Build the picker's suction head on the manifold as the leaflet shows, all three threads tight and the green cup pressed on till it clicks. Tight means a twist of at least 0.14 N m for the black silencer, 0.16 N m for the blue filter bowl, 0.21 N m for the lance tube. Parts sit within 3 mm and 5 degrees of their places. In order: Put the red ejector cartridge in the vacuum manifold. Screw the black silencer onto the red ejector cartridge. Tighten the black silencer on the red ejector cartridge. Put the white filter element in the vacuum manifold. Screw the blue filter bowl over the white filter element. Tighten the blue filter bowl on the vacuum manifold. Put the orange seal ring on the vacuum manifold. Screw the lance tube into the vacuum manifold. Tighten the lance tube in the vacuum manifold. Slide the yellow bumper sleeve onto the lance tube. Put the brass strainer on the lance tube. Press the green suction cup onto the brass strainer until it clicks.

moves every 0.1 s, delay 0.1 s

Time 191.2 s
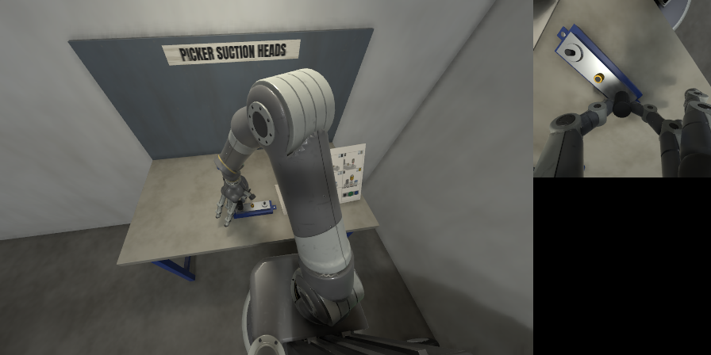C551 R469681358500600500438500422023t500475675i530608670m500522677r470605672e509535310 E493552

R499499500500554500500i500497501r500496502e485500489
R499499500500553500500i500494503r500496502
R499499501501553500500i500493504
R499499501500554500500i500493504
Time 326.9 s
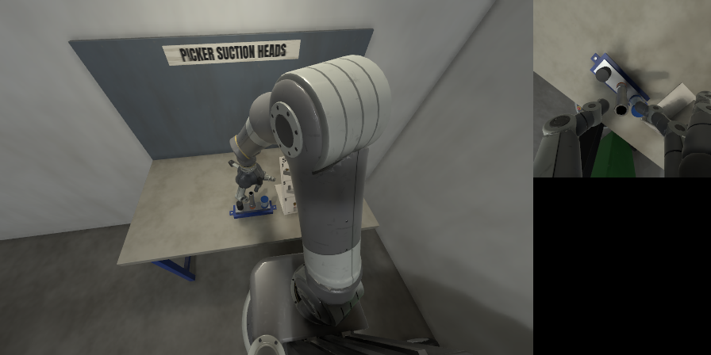C551 R484664361500600500561500579043t500466676i530621660m500532678r470621660e517527297 E493552

R500514500500467500500i500504496r500502498
R500517500500466500500i500502498
R499520500500470500500r500501499
R499523500500477500500i500503497
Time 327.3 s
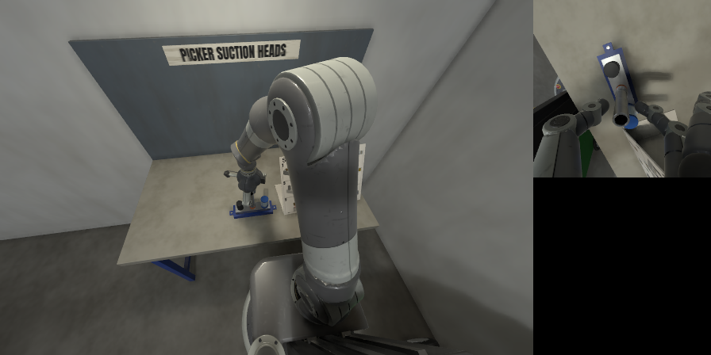C551 R484671361500600500517500599043t500466676i530622659m500532678r470624657e516529301 E493552

R500523500500487500500
R501522500
R501519500
R500515500
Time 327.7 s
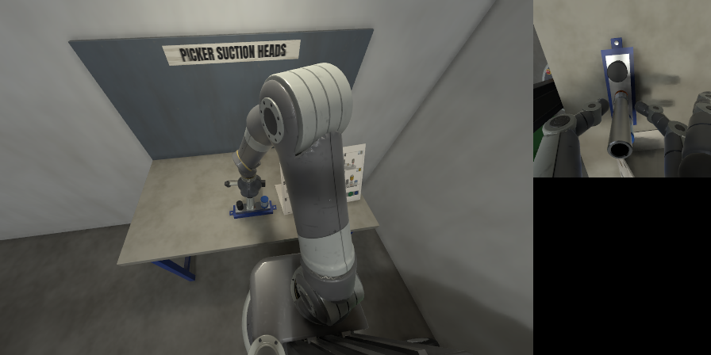C551 R484680361500600499500501600043t500466676i530622659m500532678r470625657e514533309 E493552

R500510500
R500506499
hold
R500500500
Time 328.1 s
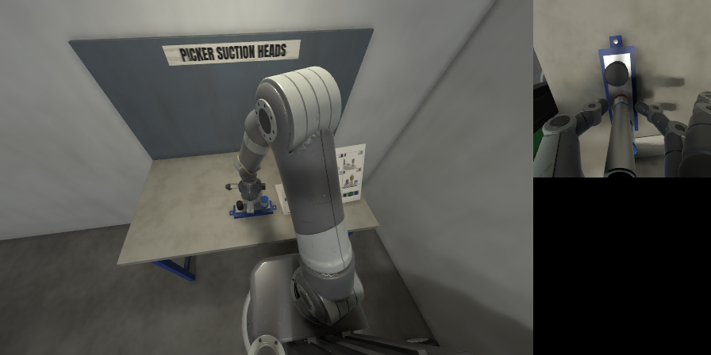C551 R484685361500600500500500600043t500466676i530622659m500532678r470625657e512535312 E493552

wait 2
Rt500508500i500502498m500492500
Rt500511500m500489500
Rt500511500m500489500
Rt500504500i500503497m500497500
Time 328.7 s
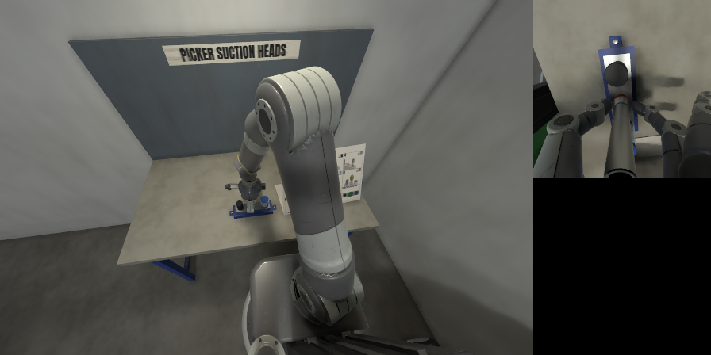C551 R484685361500600500500500600028t500473676i530621660m500525678r470625657e512535312 E493552

Rt500504498i500502498m500493497r500498502
Rt500513495i500499501m500480492r500493506
Rt500521491i500496503m500469485r500493506
Rt500522491i500493505m500469485r500492506
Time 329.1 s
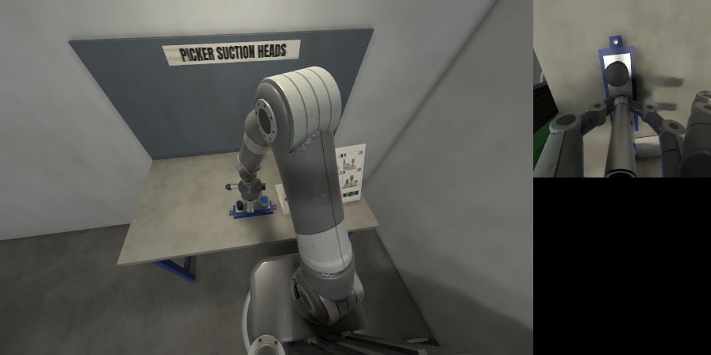C551 R484685361500600500500500600023t500475675i530619662m500521677r470621660e512535312 E493552

R500500500500504500500t500523491i500492506m500468485r500492506
R500499500500512500500i500492506r500492506
R500499500500514500500i500492505r500492505
R500499500500511500500i500494504r500492505
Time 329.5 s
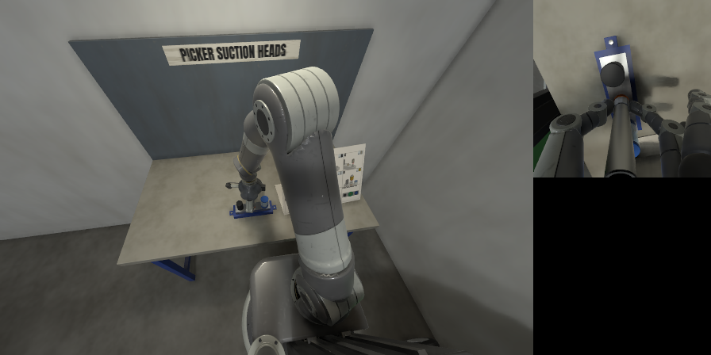C551 R484685361500600500512500599021t500476675i530611668m500521677r470612667e511535312 E493552

R500499501500507500500i500496502r500492505
Ri500495503r500492505
Rr500492504
Ri500496502
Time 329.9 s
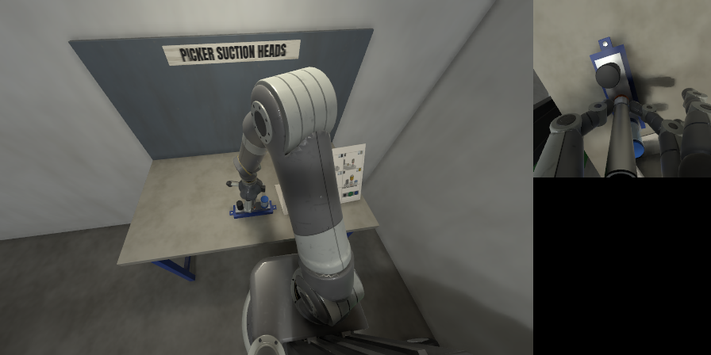C551 R484685361500600500519500598021t500476675i530604672m500521677r470602673e510535311 E493552

hold
R500499500500505500500i500498501r500496501
R500499500500511500500i500497501
R500499500500511500500
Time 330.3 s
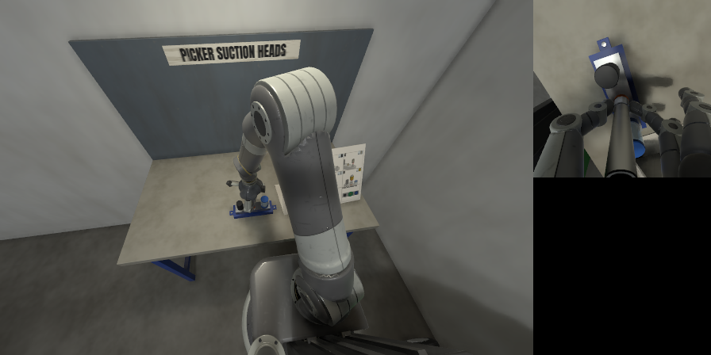C551 R484685361500600500524500597021t500476675i530600674m500521677r470595676e510535311 E493552

R500499500500507500500
Ri500497501
hold
hold
hold
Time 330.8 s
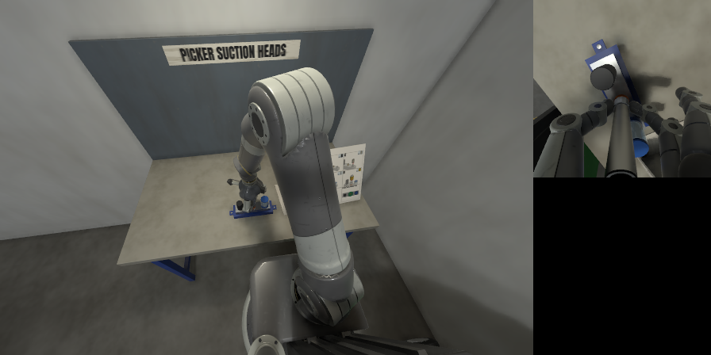C551 R484685361500600500532500595021t500476675i530596676m500521677r470594676e509535311 E493552

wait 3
R500499501500506500500
R501499501500511500500
R500499500500509500500
R500499500
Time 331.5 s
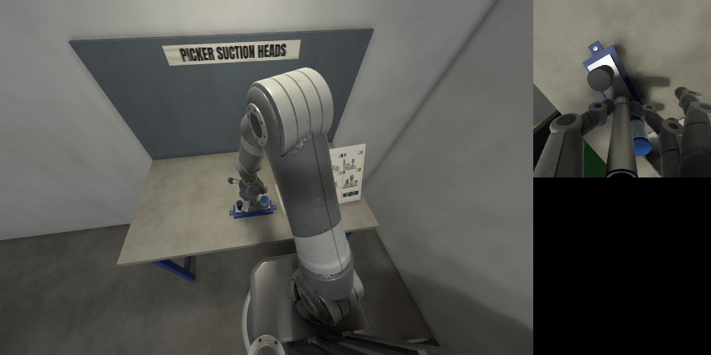C551 R484685361500600500539500592021t500476675i530595676m500521677r470594676e509535310 E493552

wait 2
Rt500511496m500483494
Rt500499500m500499500
Rt500498500m500501500
Rt500498500m500502500
Rt500497500m500503500
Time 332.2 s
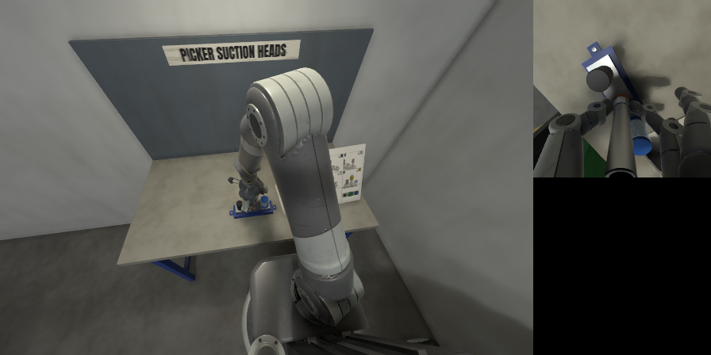C551 R484685361500600500541500591025t500474675i530595676m500522677r470594676e509535310 E493552

Rt500492500i500508496m500509500r500509496
Rt500486500i500519490m500515500r500519490
Rt500489500i500520488r500518490
Ri500516489r500516490
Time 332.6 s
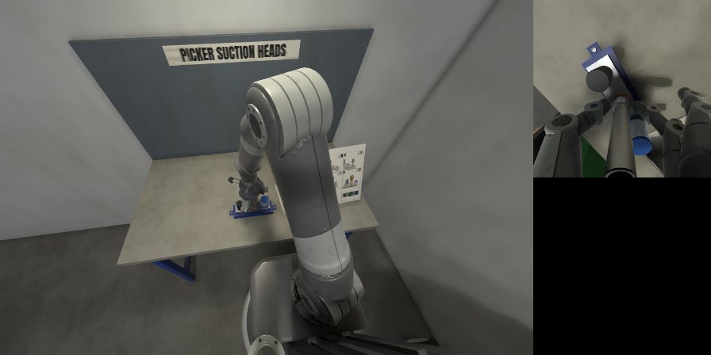C551 R484685361500600500541500591041t500467676i530604672m500531677r470602672e509535310 E493552

Ri500510492r500512491
Ri500509493m500501500r500510492
Ri500506495r500507494
Rm500500501
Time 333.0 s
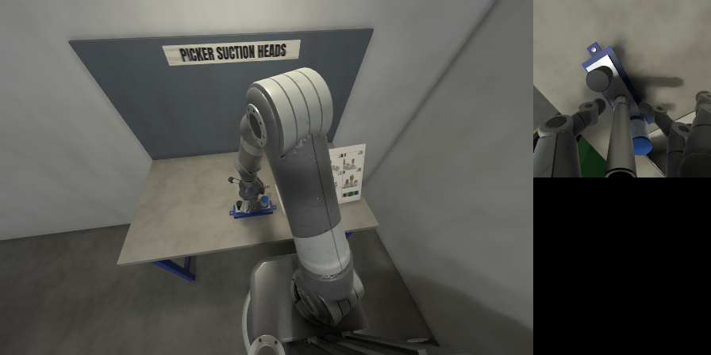C551 R484685361500600500541500591055t500460676i530620661m500538677r470619662e509535310 E493552

hold
Ri500502498r500501499
hold
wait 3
R500489500
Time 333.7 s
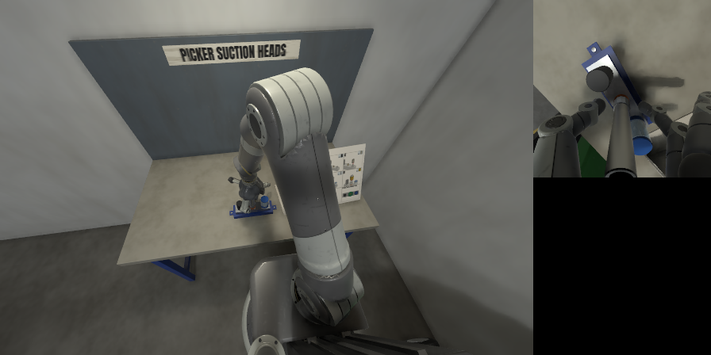C551 R484685361500600500541500591055t500460676i530622659m500538678r470624657e509535310 E493552

R499476501
R493466506500503500500
R486464515500507498500
R484470534500513497500
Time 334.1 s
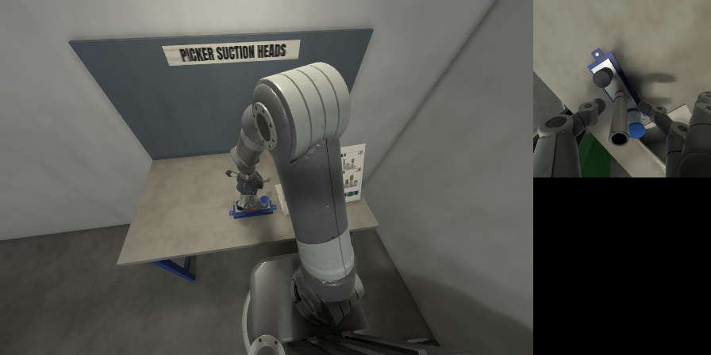C551 R482674363500600500545500589055t500460676i530622659m500538678r470624657e511531305 E493552

R489479552500519496500
R501489560501521495500
R512495561502521496500
R522498559503521497500
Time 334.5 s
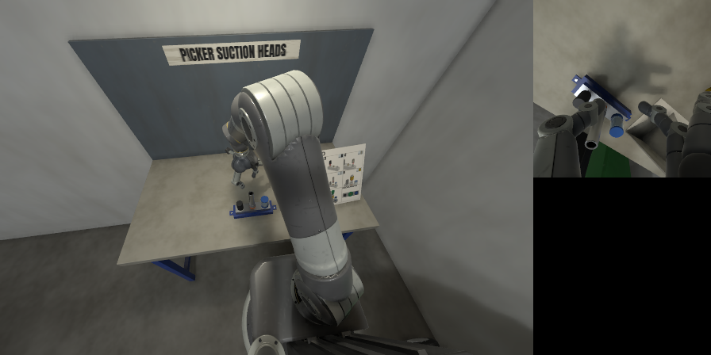C551 R480665385506600500568496573055t500460676i530622659m500538678r470624657e506536310 E493552

R529501558504521498500
R535503554505521499500
R539504549506522500500
R544505544507523502500
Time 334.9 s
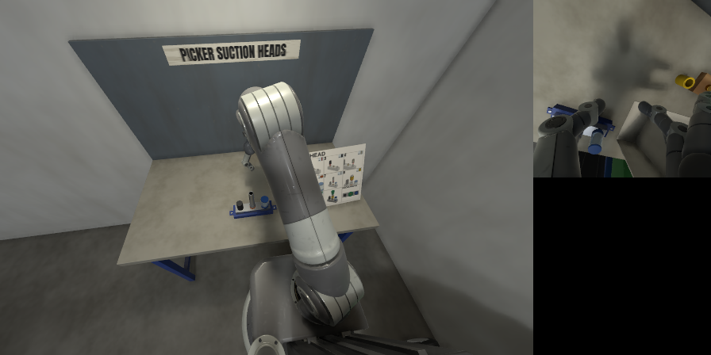C551 R493666410510600503588490547055t500460676i530622659m500538678r470624657e503545323 E493552

R549507541509523503500
R552509536510524504500
R552511531510523505500
R549513526509521505500
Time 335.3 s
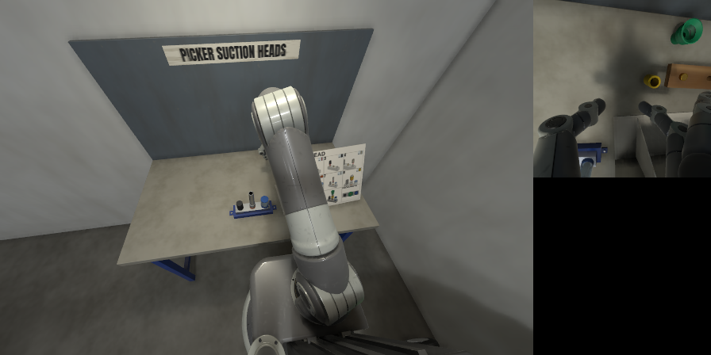C551 R514669428507599511599492511055t500460676i530622659m500538678r470624657e508552333 E493552

R543515520508519505500
R534518514507515504500
R526520508505511503500
R515519503503506502500
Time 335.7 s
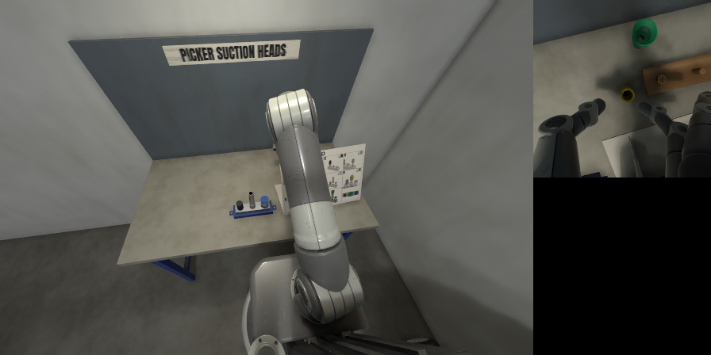C551 R531677436504598519599498485055t500460676i530622659m500538678r470624657e515556339 E493552

R506515501502502501500
R501509500
R499504500
hold
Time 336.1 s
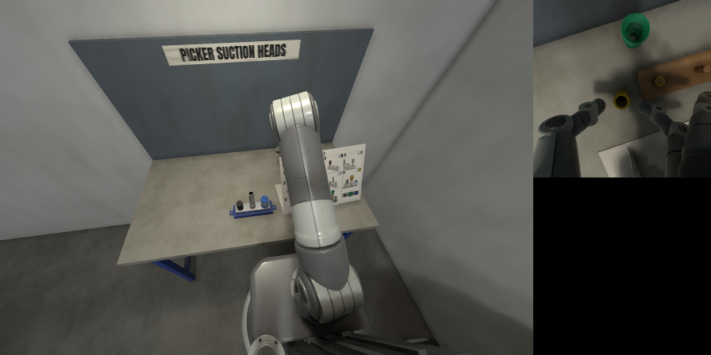C551 R534682437504598521598500481055t500460676i530622659m500538678r470624657e517558342 E493552

hold
hold
R500504499
R500509498
R500514498
